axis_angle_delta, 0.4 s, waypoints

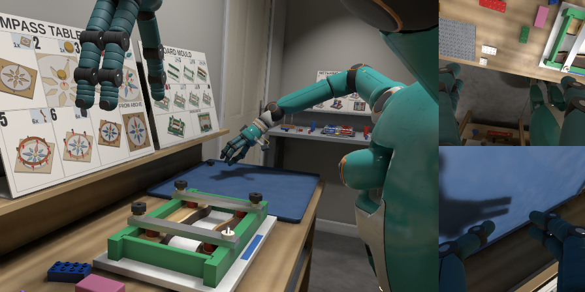R 503 -505 934, 61 27 -75, 19 86 46, 44, tips 0 -31 145, 12 30 146, -12 29 146. L 470 337 1199, 0 0 -100, 0 -100 0, 126, tips 0 75 145, 12 -74 147, -12 -74 147. Base. Camera 298 702 1218, 19 -96 -19, -98 -20 5

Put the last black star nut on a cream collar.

right position: 5.5 -14.7 -3.9; rotation: -0.70 -0.56 -0.44 24.0; gripper: 4.4; thumb: 0.0 0.0 0.0; index: 0.0 0.0 0.0; middle: 0.0 0.0 0.0
left position: 0.0 0.0 0.0
base: 0.0 0.0 0.0
